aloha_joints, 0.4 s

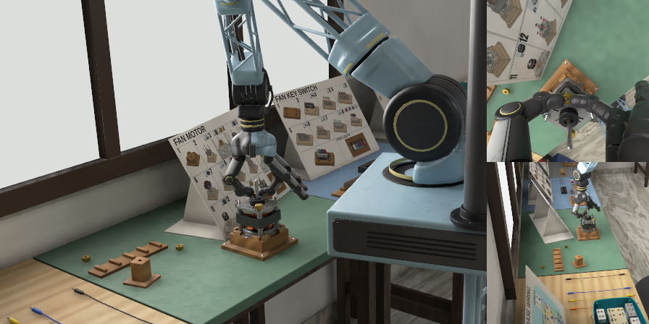R joints 1 45 -40 117 49 37 84, 548 -307 919, 0 1 -100, -93 -37 0, 7, tips 0 -17 156, 30 119 161, 0 13 158, -30 120 161. Torso joints 580. Base. Camera -184 1257 1524, 42 -86 -29, -90 -42 -6
[0.012, 0.786, -0.693, 2.037, 0.864, 0.643, 1.468, 0.05, 0.000, -0.017, 0.156, 0.030, 0.119, 0.161, 0.000, 0.013, 0.158, -0.030, 0.120, 0.161, 0.580, 0.000, 0.000, 0.000]

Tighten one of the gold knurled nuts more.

[0.007, 0.794, -0.697, 2.034, 0.875, 0.644, 1.502, 0.00, 0.000, -0.015, 0.155, 0.030, 0.121, 0.161, 0.000, 0.005, 0.155, -0.030, 0.121, 0.160, 0.580, 0.000, 0.000, 0.000]
